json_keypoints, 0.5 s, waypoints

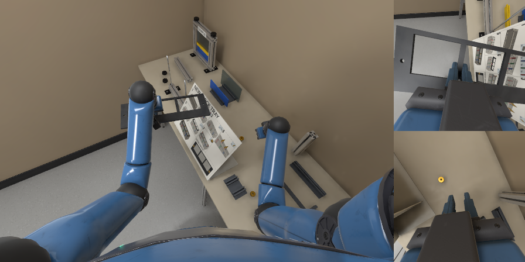R 536 -381 162, 41 -14 -90, 3 -99 16, 25. L 603 124 320, 42 6 -90, 12 -99 -1, 12. Base. Camera 94 -13 909, 55 -6 -83, -10 -99 0
{"right": {"points": [487.2, -365.0, 270.7, 535.5, -359.4, 158.8, 537.0, -403.4, 166.1]}, "left": {"points": [551.7, 116.8, 428.2, 604.5, 107.8, 319.6, 600.8, 139.3, 319.8]}, "base": [0.0, 0.0, 0.000]}

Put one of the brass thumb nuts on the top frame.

{"right": {"points": [491.7, -361.4, 269.9, 539.5, -356.3, 157.8, 541.0, -400.3, 165.3]}, "left": {"points": [556.4, 121.6, 426.6, 608.1, 117.2, 317.9, 605.8, 137.1, 317.8]}, "base": [14.9, -3.2, 0.138]}
